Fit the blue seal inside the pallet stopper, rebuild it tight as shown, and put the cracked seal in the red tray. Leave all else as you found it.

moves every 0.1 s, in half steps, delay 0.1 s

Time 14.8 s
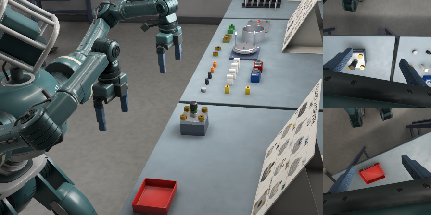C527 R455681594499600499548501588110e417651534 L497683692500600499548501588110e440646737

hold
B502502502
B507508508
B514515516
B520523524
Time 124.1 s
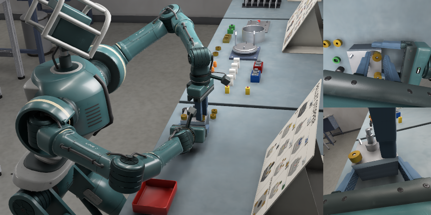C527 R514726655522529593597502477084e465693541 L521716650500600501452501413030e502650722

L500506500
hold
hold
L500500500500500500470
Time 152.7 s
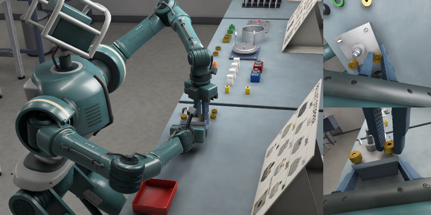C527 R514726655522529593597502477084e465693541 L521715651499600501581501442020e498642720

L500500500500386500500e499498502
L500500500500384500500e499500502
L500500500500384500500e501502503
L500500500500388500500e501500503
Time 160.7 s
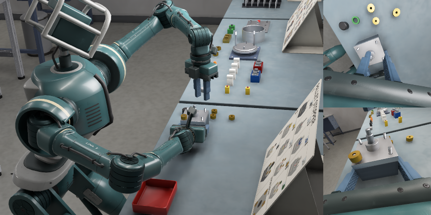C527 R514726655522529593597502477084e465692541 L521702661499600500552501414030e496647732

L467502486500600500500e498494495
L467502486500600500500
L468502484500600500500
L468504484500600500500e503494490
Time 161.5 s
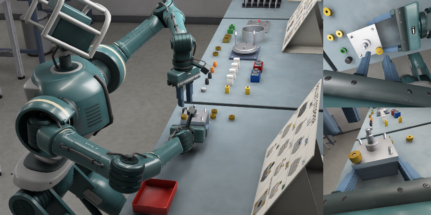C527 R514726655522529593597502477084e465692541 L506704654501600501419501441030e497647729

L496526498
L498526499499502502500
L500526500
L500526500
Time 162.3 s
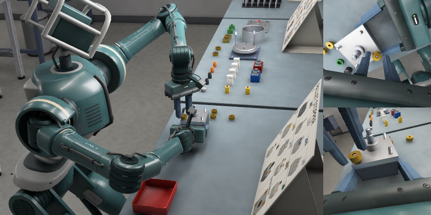C527 R514726655522529593597502477084e465692541 L505715653500600501414501448030e499650729

L502508501
hold
hold
hold
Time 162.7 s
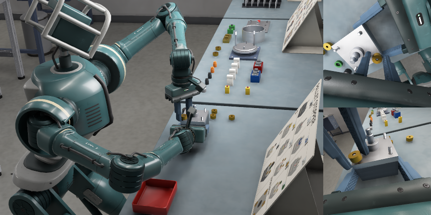C527 R514726655522529593597502477084e465693541 L505717654500600501414501448030e499649728

L498500499500500500470
hold
hold
hold
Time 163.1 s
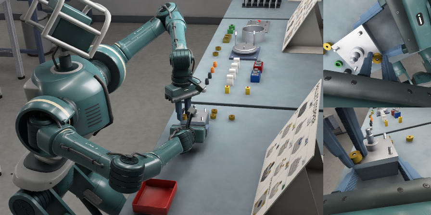C527 R514726655522530593597502477084e465692541 L505717654500600501414501448021e499649728

L501498498500488500500
L501500498500464500500
L501500498500434500500
L501498498500406500500
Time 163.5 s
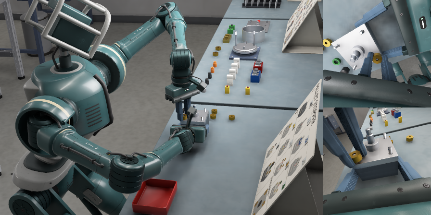C527 R514726655521529593597502477084e465693541 L505717653500600501426501433020e498647728

L501498498500390500500
L501498498500386500500e490478493
L501498498500386500500
L501500498500386500500
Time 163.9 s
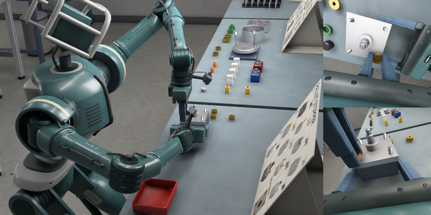C527 R514726655521529593597502477084e465693541 L506717654499600501499501400020e496642726

L501500498500386500500e488478492
L502500501500386500500e497496496
L502500501500386500500e499498497
L500500500500388500500e501500498
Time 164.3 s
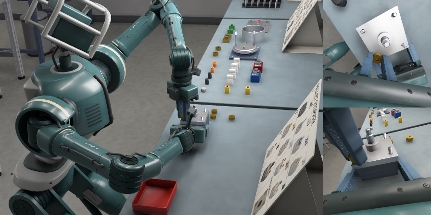C527 R514726655522529593597502477084e465693541 L506717654499600500576501435020e494639725

L500500500500386500500e499498497
L500500500500386500500e501500498
L500500500500386500500e502504501
L500500500500386500500e500502500
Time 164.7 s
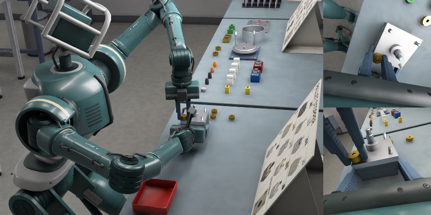C527 R514726655522529593597502477084e465693541 L506717655499600499599501516020e494639725

L500500500500386500500e500500500
L500498500500386500500e500498500
L500498500500386500500e501504503
L500498500500386500500e497500501
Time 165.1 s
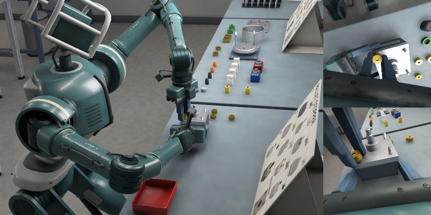C527 R514726655522529593597502477084e465693541 L505717655500600499552501586020e494640725

L500498500500384500500e499500502
L500498500500384500500e498496499
L500498500500386500500e500500500
L500498500500386500500e498496499
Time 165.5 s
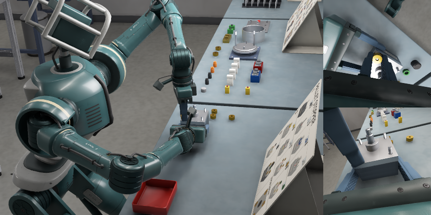C527 R514726655522529593597502477084e465693541 L505717655501600499467501595020e494639725

L500498500500398500500e499498502
L500498500500422500500e503504504
L500498500500450500500
L500498500500478500500
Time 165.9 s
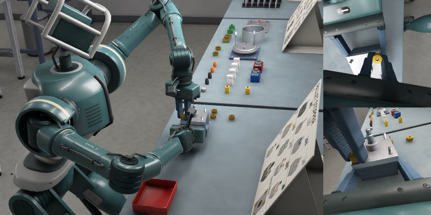C527 R514726655522529593597502477084e465693541 L505717654501600500415501553020e494639725

hold
hold
L500498500500502500514
L500498500500500500508
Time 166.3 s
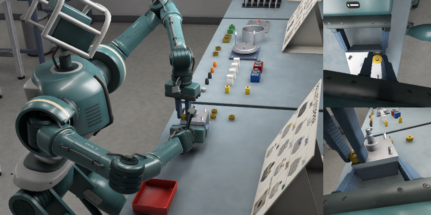C527 R514726655522529593597502477084e465693541 L505717654501600500412501548020e494639725

hold
hold
hold
hold
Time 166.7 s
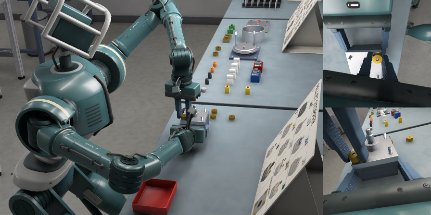C527 R514726655522529593597502477084e465693541 L505716654501600500412501548028e494639725

L500500500500504500500
L500500500500526500500
L500500500500550500500
L500500500500580500500e512524508
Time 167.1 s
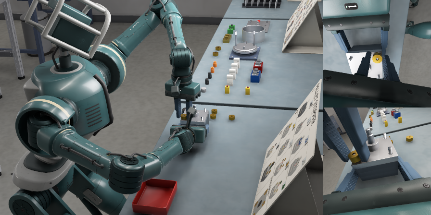C527 R514726655522529593597502477084e465693541 L505716654501600500420501560028e494640726

L498502499500602500500
L500502500500612500500
L500500500500614500500e514526507
L500500500500614500500
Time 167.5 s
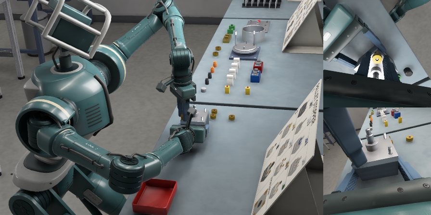C527 R514726655522529593597502477084e465693541 L505716655501600499484501599028e497646728

L500500500500614500500
L500500500500612500500
L500500500500614500500
L500500500500614500500e503504499
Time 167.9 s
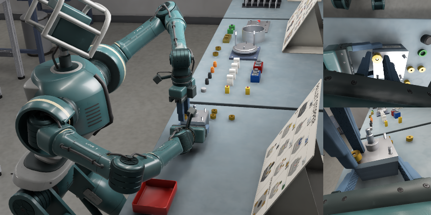C527 R514726655522529593597502477084e465693541 L505716655500600499565501576028e499649729

L500500500500614500500e497492496
L500498500500614500500
L500500500500614500500e499500497
L501500498500614500500
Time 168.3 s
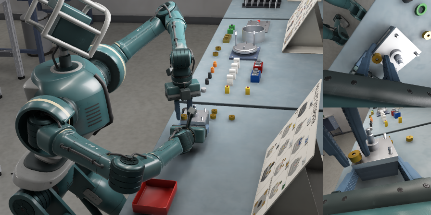C527 R514726655522529593597502477084e465693541 L506716655499600499600501499028e499649728

L499500497500614500500e501500498
L500500500500614500500e496494498
L499500502501614498500
L497500501500614500500e500498500
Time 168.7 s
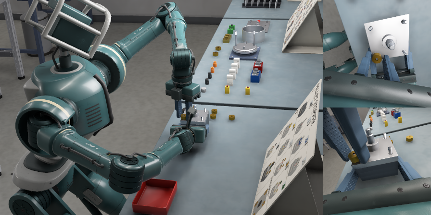C527 R514726655522529593597502477084e465693541 L507716654499600501564501423028e499649728

L498500499500614500500
L501500498500614500500
L500500500500616500500e497498501
L502500501500614500500
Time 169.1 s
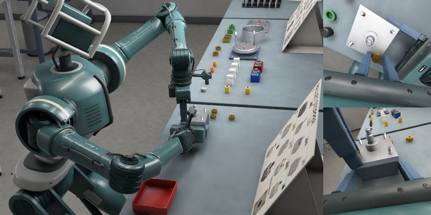C527 R514726655522529593597502477084e465693541 L506717653500600501481501402028e499649728

L500498500500610500500e499500502
L500500500500588500500e497494501
L500500500500564500500
L500500500500536500500
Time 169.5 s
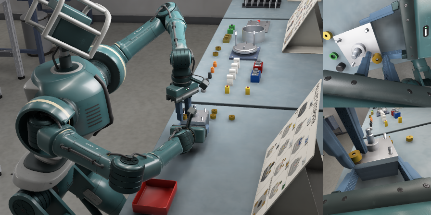C527 R514726655522529593597502477084e465693541 L505716653501600501420501440028e499649728

L500500500500510500472
hold
hold
hold
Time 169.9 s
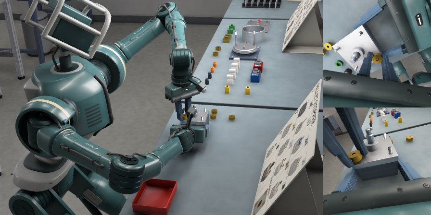C527 R514726655522529593597502477084e465693541 L505716653501600501414501448021e499649728

L500500500500496500500
L500500500500476500500
L500500500500450500500
L500500500500422500500
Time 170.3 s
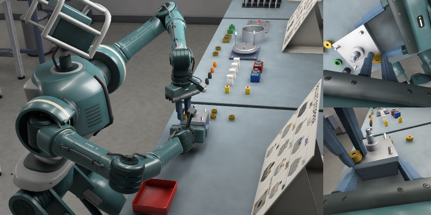C527 R514726655522529593597502477084e465693541 L505716653501600501422501437020e498647728

L500500500500398500500
L500500500498386499500
L500500500498386499500e489480495
L500500500500386500500
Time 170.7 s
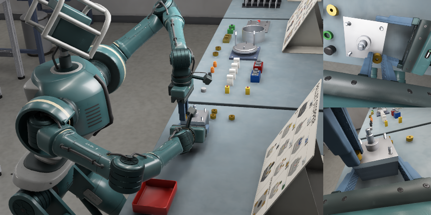C527 R514726655522529593597502477084e465693541 L506716654500600501488501401020e495642726

L501500498500386500500
L503500499500388500500e496490496
L503500499500384500500e500498500
L503500499500386500500e504504502
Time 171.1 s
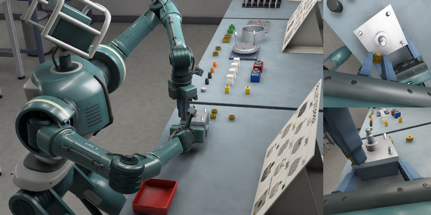C527 R514726655522529593597502477084e465693541 L507716654499600501568501427020e494639725

L501500498500388500500e498498499
L501500498500386500500e500502500
L500500500500386500500e502504501
L502500501500386500500e502504501
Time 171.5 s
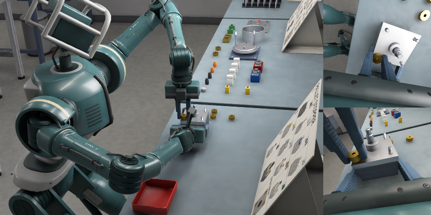C527 R514726655522529593597502477084e465693541 L506716655499600500600501505020e494639725

L502500501500386500500e500498500
L502500501500386500500e500500500
L501500498500386500500e498498499
L500500500500386500500e500500500
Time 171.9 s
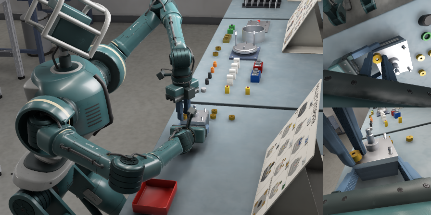C527 R514726655522529593597502477084e465693541 L505716655499600499560501580020e494639725

L502500501500386500500e504504502
L502500501500386500500e502502501
L502500501500386500500e500502500
L500500500500386500500e498498499
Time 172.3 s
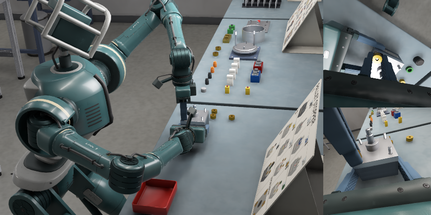C527 R514726655522529593597502477084e465693541 L505716655500600499478501597020e494639725

L500500500500390500500e504504502
L500500500500410500500e504504502
L500500500500434500500
L500500500500464500500
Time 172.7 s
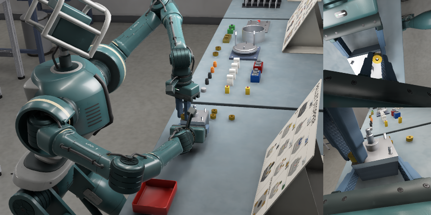C527 R514726655522529593597502477084e465693541 L505716654501600500418501557020e494639725

hold
hold
L500500500500500500515
L500500500500500500508
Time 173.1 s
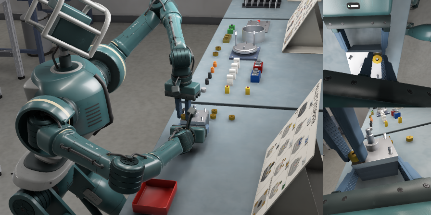C527 R514726655522529593597502477084e465693541 L505716654501600500412501548021e494638725

hold
hold
L500500500500504500500
L500500500500524500500
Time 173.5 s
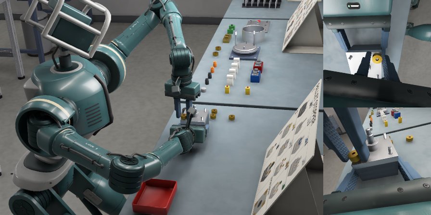C527 R514726655522529593597502477084e465693541 L505716654501600500413501548028e494638725

L500500500500550500500
L500500500500580500500e512524508
L502500501500604500500
L502500501500612500500e513528509
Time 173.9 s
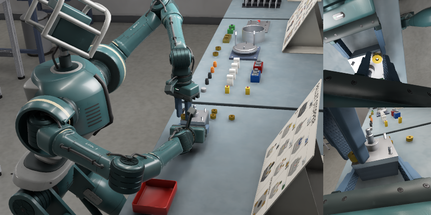C527 R514726655522529593597502477084e465693541 L505716655501600499444501583028e496643727

L500500500500614500500
L500500500500612500500e512524506
L498500499500612500500
L498502499500614500500
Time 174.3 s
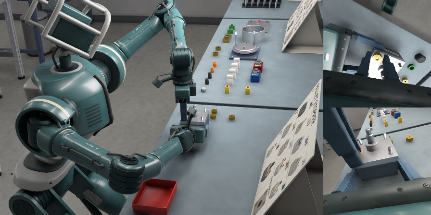C527 R514726655522529593597502477084e465693541 L505716655500600499527501596028e498648728

L500502500500616500500e500504500
L500500500500614500500
L500498500500614500500e498498499
L500500500500616500500
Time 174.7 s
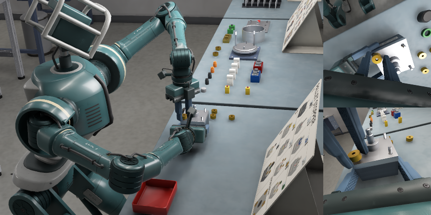C527 R514726655522529593597502477084e465693541 L506716655499600499591501541028e498649728

L500500500500614500500e501498498
L500500500500614500500
L498498499500614500500
L500500500500614500500e496494498
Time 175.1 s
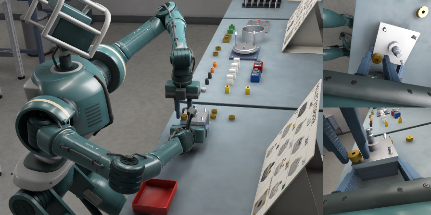C527 R514726655522529593597502477084e465693541 L506716655498600500590501456028e499650728

L500500500500614500500
L498498499498612499500e500500500
L500500500498614499500e499498502
L500500500500614500500
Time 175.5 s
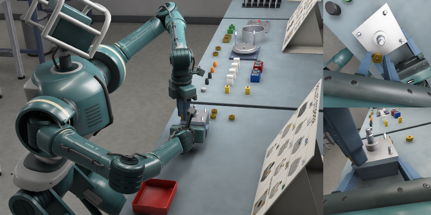C527 R514726655522529593597502477084e465693541 L506716654499600501525501403028e498648728

L500502500500614500500e499498497
L500502500500614500500
L500500500500608500500
L500498500500590500500
